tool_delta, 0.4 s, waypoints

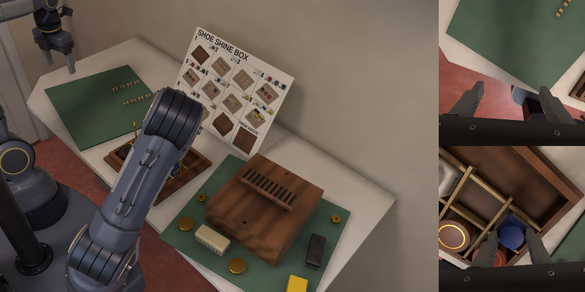R -98 861 787, 0 100 0, 100 0 1, 41. L -465 706 1034, 0 100 0, 90 0 -45, 80. Base. Camera 1825, 4 71 70, 100 -5 0

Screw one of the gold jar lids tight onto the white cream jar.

R500500496500500500504 L500500500 B500500500
